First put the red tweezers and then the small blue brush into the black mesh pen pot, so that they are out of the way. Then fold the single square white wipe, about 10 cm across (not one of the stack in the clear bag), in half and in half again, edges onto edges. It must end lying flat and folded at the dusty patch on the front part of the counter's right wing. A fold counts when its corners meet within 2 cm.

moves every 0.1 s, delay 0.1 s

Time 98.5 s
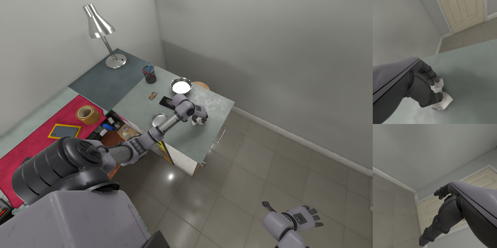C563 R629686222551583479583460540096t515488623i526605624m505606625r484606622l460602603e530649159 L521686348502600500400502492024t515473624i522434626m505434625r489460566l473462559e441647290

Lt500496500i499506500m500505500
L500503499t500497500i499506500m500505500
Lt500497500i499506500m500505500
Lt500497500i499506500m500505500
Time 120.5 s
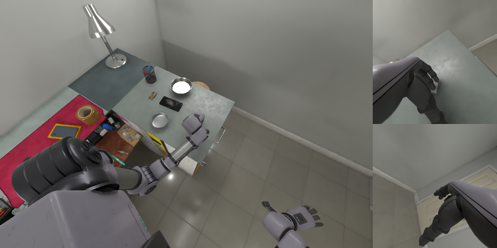C563 R629686222551583479583460540096t515488623i526605624m505606625r484606622l460602603e530649159 L520686340504600498463500407071t507525617i522432625m505446625r489460566l473462559e456651259

hold
L500501500499501497500
L499502500498501495500
L498502500498500496500
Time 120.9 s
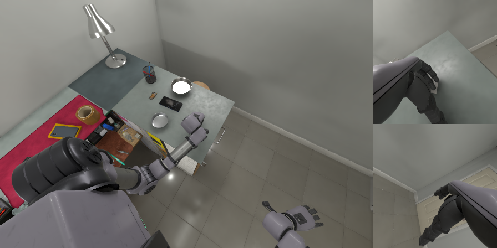C563 R629686222551583479583460540096t515488623i526605624m505606625r484606622l460602603e530649159 L520686340506600498462500407071t507525617i522432625m505447624r489460566l473462559e455651259

hold
Lm500497502
Lm500495503
Li499508500m500494504
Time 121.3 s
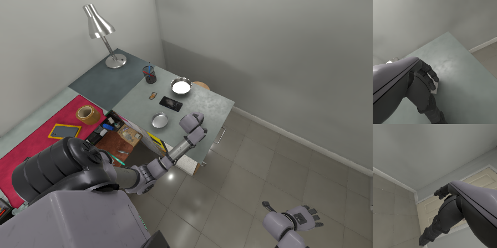C563 R629686222551583479583460540096t515488623i526605624m505606625r484606622l460602603e530649159 L520686341509600496463500407071t507525617i522432625m505447624r489460566l473462559e453651260

Lm500492505
Li499508500m500491505
Li499509499m500490505
Li499509499m500488505
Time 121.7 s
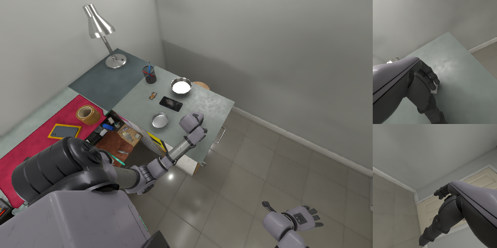C563 R629686222551583479583460540096t515488623i526605624m505606625r484606622l460602603e530649159 L520686341509600496463500407067t507525617i522440625m505447625r489460566l473462559e453651260

hold
Lm500487504
hold
Lm500490503
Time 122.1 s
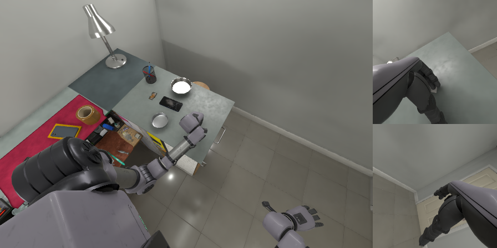C563 R629686222551583479583460540096t515488623i526605624m505606625r484606622l460602603e530649159 L520686341509600497463500407064t507525617i521448624m505444626r489460566l473462559e453651260

Lm500493503
Lm500497502
Lm500500502
Lm500503501
